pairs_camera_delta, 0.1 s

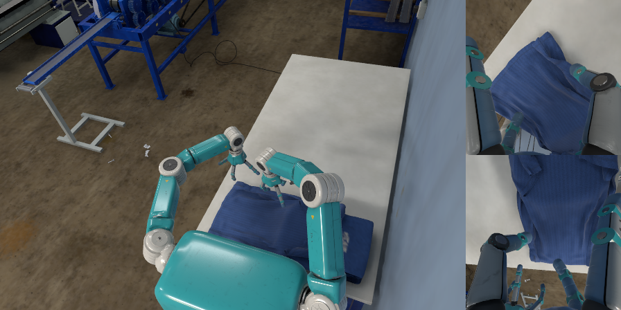R 170 125 1392, 22 51 83, -94 35 4, 45, tips 0 -29 124, 92 0 112, 0 29 123, -96 0 108. L 27 69 1602, 11 67 73, 39 -71 59, 92, tips 0 53 124, 95 0 109, 0 -52 123, -95 0 109. Base. Camera 1425, -11 -67 -74

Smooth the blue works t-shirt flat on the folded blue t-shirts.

R: position x=+2 y=+0 z=+0 grip=+1 thumb thumb_x=+0 thumb_y=-1 thumb_z=+0 index index_x=+4 index_y=+0 index_z=-4 middle middle_x=+0 middle_y=+1 middle_z=+0 ring ring_x=+0 ring_y=+0 ring_z=+0 | L: position x=+2 y=+0 z=+0 grip=-1 thumb thumb_x=+0 thumb_y=+0 thumb_z=+0 index index_x=+2 index_y=+0 index_z=-1 middle middle_x=+0 middle_y=+0 middle_z=+0 ring ring_x=-2 ring_y=+0 ring_z=-2 | base forward=+0 left=+0 turn_left=+0.0
